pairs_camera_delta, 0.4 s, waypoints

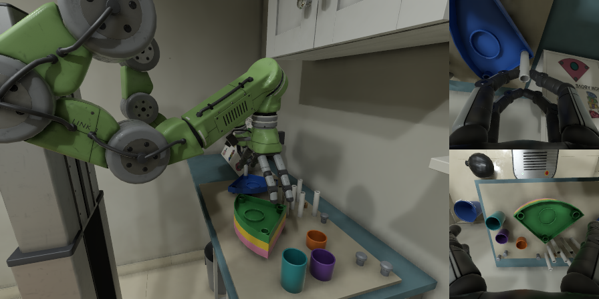R 93 89 563, 0 96 29, -26 -28 92, 126, tips 18 -101 127, 18 102 129, -18 102 129, -18 -102 129. L 117 50 1051, 28 87 40, -42 -26 87, 11, tips 18 14 145, 18 -13 146, -18 -6 143, -18 4 142. Base. Camera 478, 0 -96 -29

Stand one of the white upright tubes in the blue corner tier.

R: position x=+0 y=+0 z=+0 thumb thumb_x=+0 thumb_y=-1 thumb_z=+0 index index_x=+0 index_y=-1 index_z=+0 middle middle_x=+0 middle_y=-1 middle_z=+0 ring ring_x=+0 ring_y=+1 ring_z=+0 | L: position x=+0 y=+1 z=+0 grip=+9 thumb thumb_x=+0 thumb_y=+6 thumb_z=+0 index index_x=+0 index_y=-6 index_z=+0 middle middle_x=+0 middle_y=-6 middle_z=+1 ring ring_x=+0 ring_y=+7 ring_z=+1 | base forward=+0 left=+0 turn_left=+0.0
